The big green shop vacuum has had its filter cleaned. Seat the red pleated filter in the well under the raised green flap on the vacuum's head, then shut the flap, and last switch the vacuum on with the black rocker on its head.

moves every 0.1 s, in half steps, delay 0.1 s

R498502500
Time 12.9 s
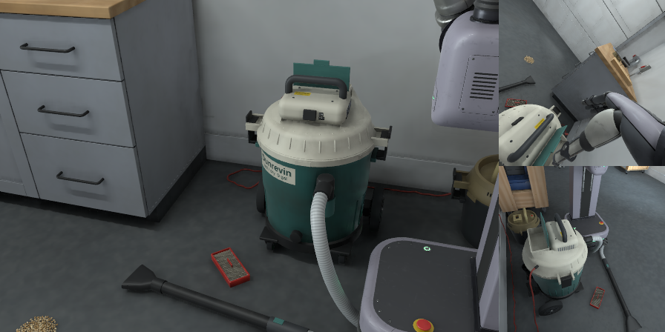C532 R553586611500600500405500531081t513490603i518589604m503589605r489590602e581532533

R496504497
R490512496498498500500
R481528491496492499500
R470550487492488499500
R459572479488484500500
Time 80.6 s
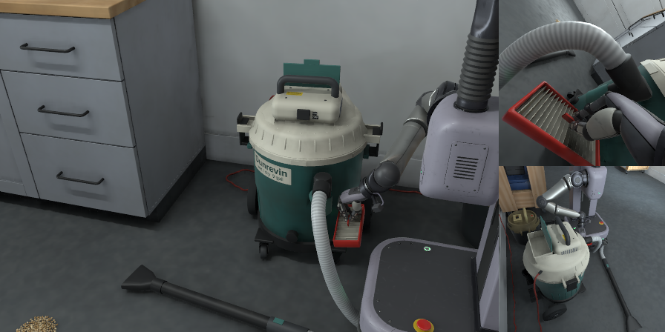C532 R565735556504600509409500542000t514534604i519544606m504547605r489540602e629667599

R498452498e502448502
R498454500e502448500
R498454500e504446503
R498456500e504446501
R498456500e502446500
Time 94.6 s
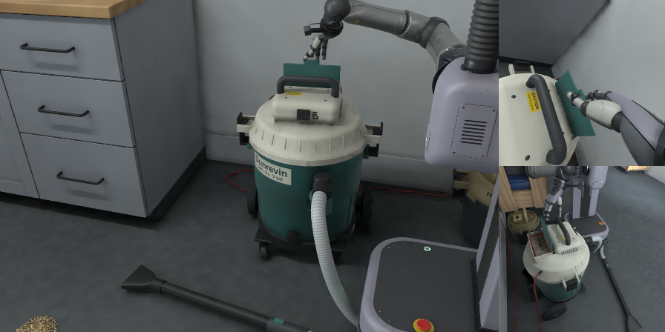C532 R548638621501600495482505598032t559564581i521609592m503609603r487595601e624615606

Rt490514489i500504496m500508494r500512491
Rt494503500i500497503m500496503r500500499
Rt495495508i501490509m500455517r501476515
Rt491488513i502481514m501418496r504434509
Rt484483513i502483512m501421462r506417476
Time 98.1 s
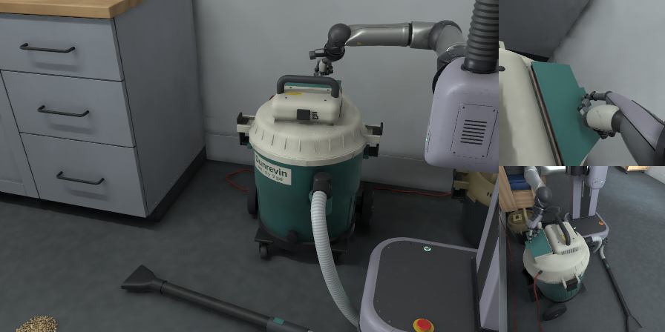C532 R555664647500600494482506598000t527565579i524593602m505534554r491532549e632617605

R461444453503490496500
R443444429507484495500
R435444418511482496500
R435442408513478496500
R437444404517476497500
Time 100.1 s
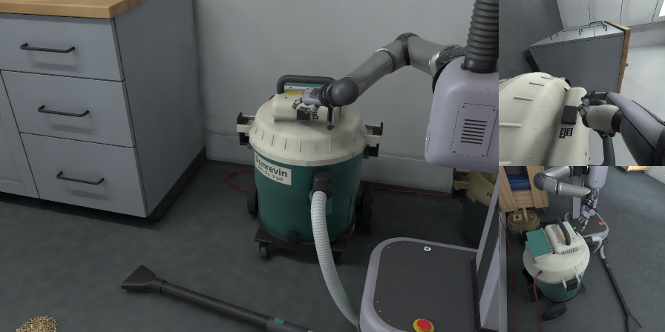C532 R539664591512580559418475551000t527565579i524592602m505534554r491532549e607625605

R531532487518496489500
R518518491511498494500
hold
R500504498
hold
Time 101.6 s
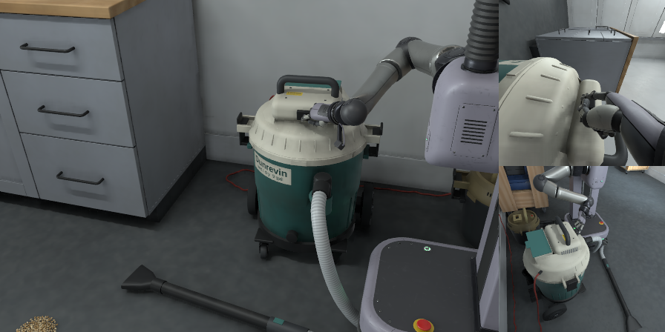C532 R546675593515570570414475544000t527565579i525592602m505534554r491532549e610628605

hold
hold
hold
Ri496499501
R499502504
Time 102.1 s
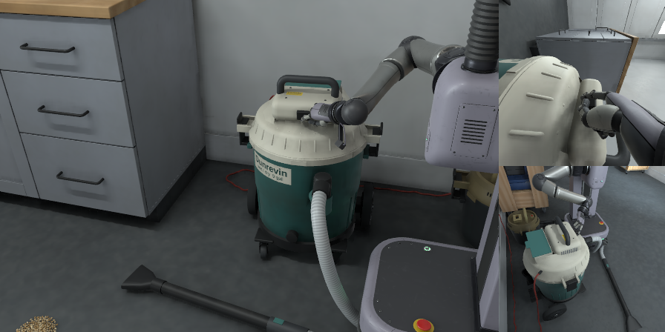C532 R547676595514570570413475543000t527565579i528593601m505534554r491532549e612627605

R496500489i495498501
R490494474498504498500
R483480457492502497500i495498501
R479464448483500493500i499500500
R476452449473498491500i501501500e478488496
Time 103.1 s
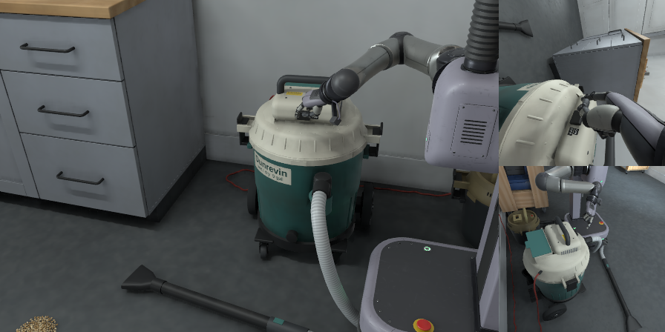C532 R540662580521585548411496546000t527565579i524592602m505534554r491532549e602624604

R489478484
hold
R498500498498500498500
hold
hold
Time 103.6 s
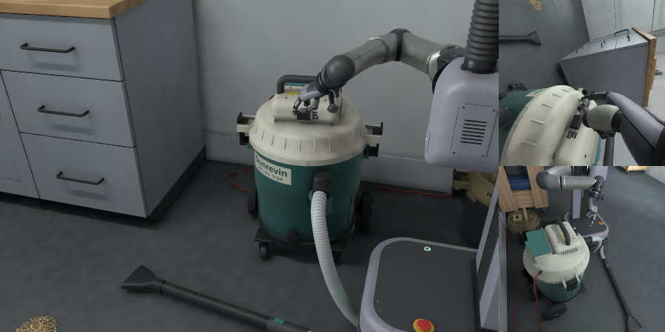C532 R539658577523589540411503545000t527565579i524592602m505534554r491532549e600621604

hold
hold
hold
hold
hold
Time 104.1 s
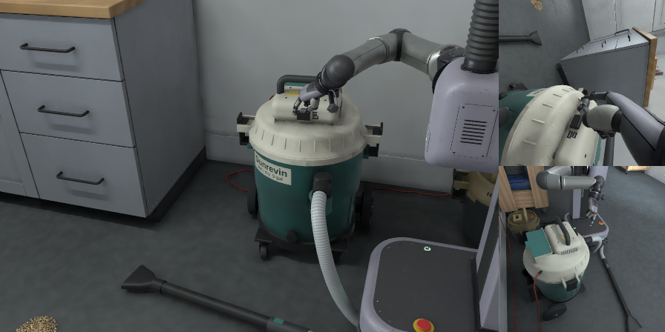C532 R539658577523589540411503545000t527565579i524592602m505534554r491532549e600621604

hold
hold
hold
hold
hold
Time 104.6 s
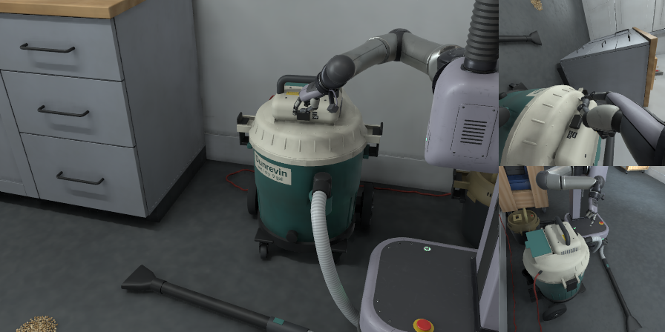C532 R539658577523589540411503545000t527565579i524592602m505534554r491532549e600621604

hold
hold
hold
hold
hold
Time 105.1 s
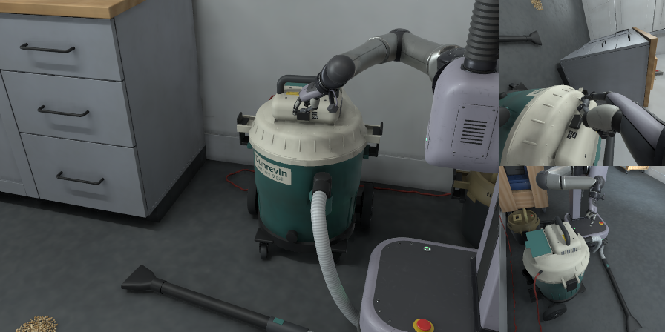C532 R539658577523589540411503545000t527565579i524592602m505534554r491532549e600621604

done
